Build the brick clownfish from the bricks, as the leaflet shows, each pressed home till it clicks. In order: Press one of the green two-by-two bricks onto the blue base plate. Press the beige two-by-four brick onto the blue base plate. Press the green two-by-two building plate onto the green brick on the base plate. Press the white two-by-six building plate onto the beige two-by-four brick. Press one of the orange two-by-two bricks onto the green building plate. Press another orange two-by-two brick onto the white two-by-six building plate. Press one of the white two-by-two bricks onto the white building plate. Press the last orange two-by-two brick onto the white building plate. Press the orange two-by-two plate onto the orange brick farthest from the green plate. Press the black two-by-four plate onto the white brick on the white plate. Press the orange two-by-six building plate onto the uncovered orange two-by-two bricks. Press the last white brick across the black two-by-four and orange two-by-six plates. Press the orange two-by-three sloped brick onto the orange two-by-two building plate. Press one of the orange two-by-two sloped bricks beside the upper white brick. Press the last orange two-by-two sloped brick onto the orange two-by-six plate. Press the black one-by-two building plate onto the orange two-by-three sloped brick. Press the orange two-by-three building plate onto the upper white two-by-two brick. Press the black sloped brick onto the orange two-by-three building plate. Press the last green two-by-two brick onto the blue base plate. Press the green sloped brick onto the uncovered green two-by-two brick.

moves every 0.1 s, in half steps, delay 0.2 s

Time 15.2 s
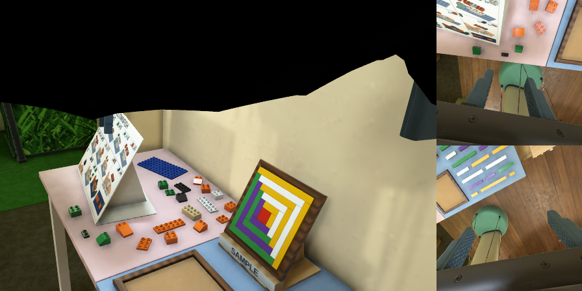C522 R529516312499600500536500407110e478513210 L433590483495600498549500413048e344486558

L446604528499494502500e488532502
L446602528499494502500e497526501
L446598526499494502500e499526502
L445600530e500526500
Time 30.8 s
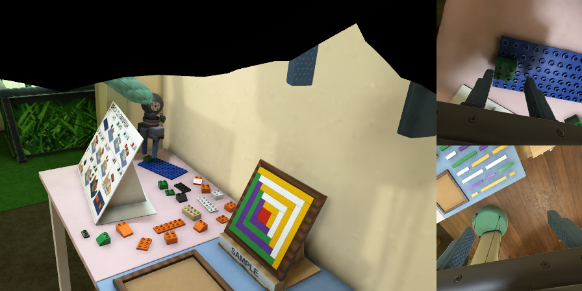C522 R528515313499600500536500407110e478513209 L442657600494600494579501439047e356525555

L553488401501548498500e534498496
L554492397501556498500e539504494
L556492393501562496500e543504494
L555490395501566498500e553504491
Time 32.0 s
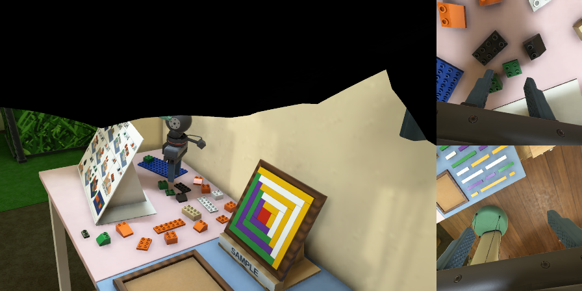C522 R529516313499600500536500407110e478513210 L475652541495600504469502405047e376522552

L552504398501544503500e590518465
L548508412502534501500
L538516427500524500500
L523520453500514500500
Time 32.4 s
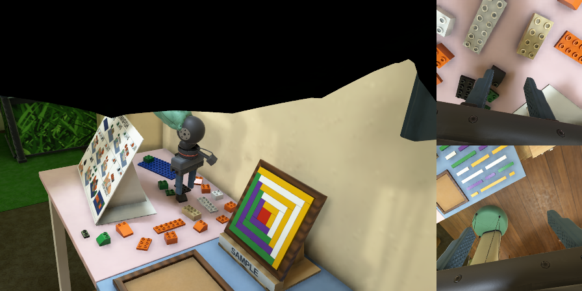C522 R529516312499600500536500407110e478513209 L486652520495600506436501423047e391523547

L510520476
L501512492
hold
hold
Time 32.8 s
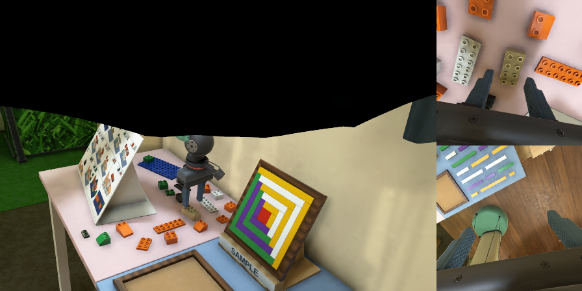C522 R529516312499600500536500407110e478513209 L493656510495600507427501432047e400527543

hold
hold
hold
L497498503
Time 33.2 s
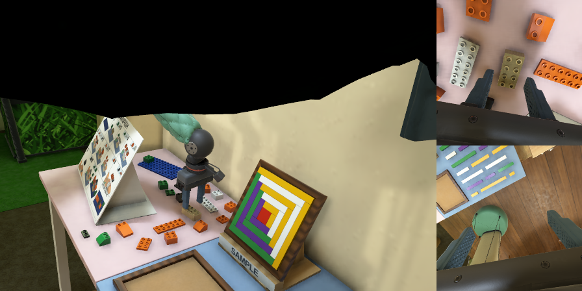C522 R529516312499600500536500407110e478513209 L493657509495600507427501432047e400528543

L496500505
hold
hold
hold
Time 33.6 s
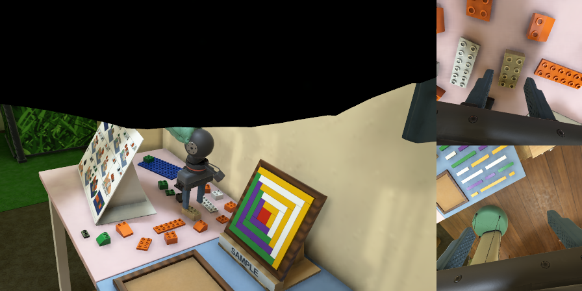C522 R529516312499600500536500407110e478513209 L493657509495600507427501431047e400528543

hold
L496508499500502500500
L495520496
L495528496
L496530499e522522483
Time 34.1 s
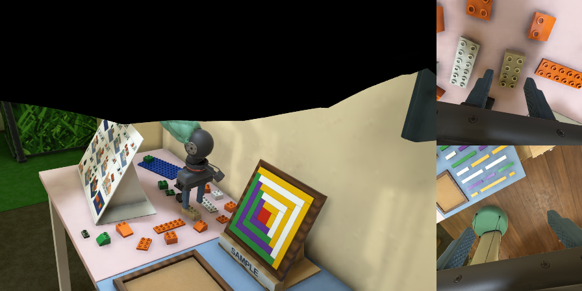C522 R529516312499600500536500407110e478513209 L493658509495600507427501432047e400528543

L497524501e521516485
L497514501
L497506501
hold
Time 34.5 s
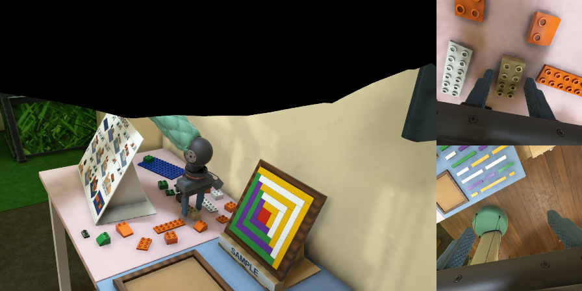C522 R529516312499600500536500407110e478513209 L492663509495600507427501432047e402531541

hold
L497496501500500500460
L497496501500500500460
L497498501500500500460
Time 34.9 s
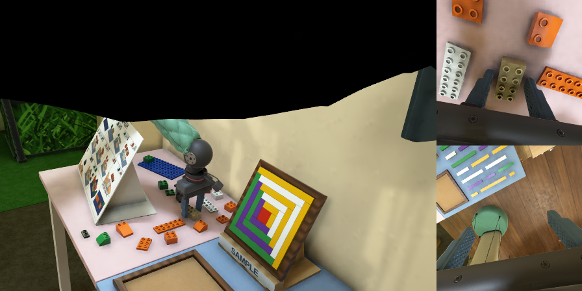C522 R529516312499600500536500407110e478513209 L492665509495600507427501432047e402531541

L497498501500500500460
L497498501498500499490
L497498501498500499490
L497498501500500500490
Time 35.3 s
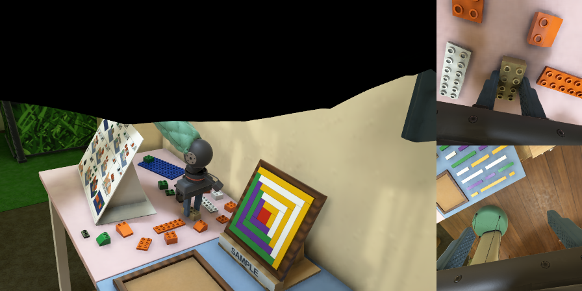C522 R529516312499600500536500407110e478513209 L492665509495600507427501432030e402531541

hold
hold
hold
hold
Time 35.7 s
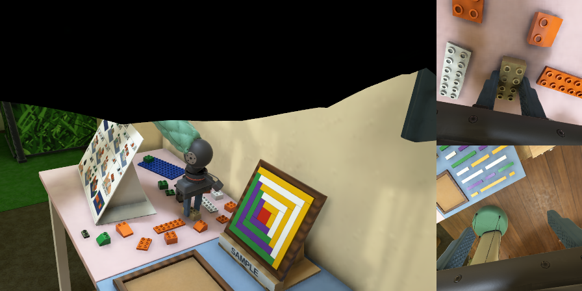C522 R529516312499600500536500407110e478513209 L492665509495600507427501432030e402531541

L497484503
L495470507
L486454529
L474450550500498500500
L462458578500496500500e458476524
L459468591500494500500e457480521
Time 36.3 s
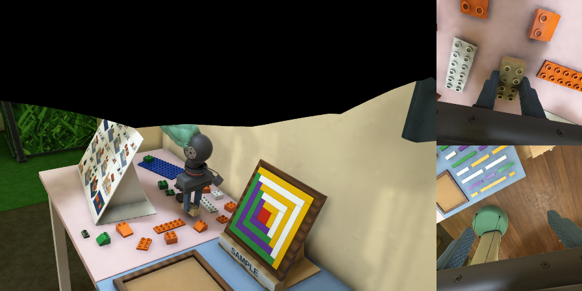C522 R529516312499600500537500407110e478513209 L491660511495600507427501432030e399529543

L457480601500494500500e456486519
L455486601500494500500e459492516
L455492602500492500500e460496514
L453494602500492500500e461498512
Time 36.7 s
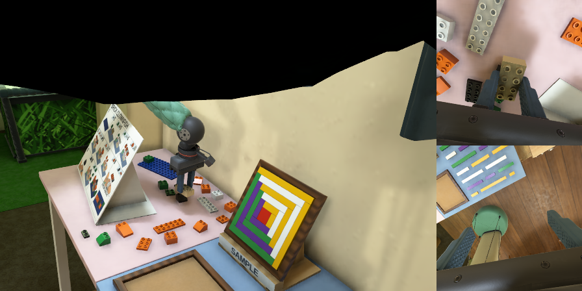C522 R528516312499600500536500407110e478513209 L484653528495600507429501430030e387523549

L453498602500492500500e468502509
L455500602500492500500e472504506
L456500603500492500500e477506504
L456498605502492501500e480508503
